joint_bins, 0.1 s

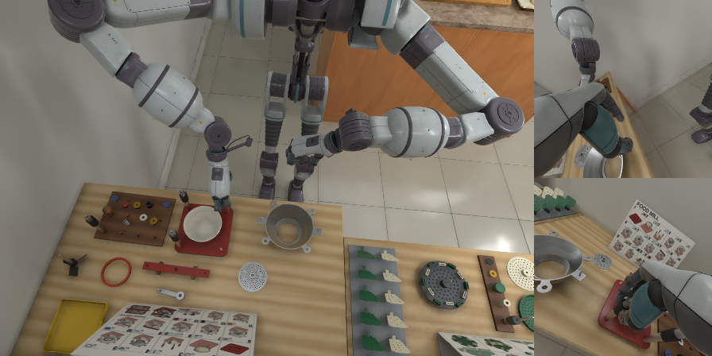R joints -53 129 30 133 26 -52 110, 529 -222 130, -1 2 -100, 100 1 -1, 13, tips 14 42 152, 35 73 154, 8 77 154. L joints 77 52 -75 133 85 -60 -15, 414 24 226, -2 -2 -100, 2 100 -2, 23, tips 21 -28 153, 22 -88 154, 9 -54 93. Torso joints 544. Base. Camera 996 -63 1113, -50 -2 -87, -10 99 3

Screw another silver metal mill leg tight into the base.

125 129 131 129 130 120 135 0 128 128 128 128 128 128 128 128 128 128 128 128 128 128 128 128 50 128 128 128 128 128 128 128 128 128 128 128 128 128
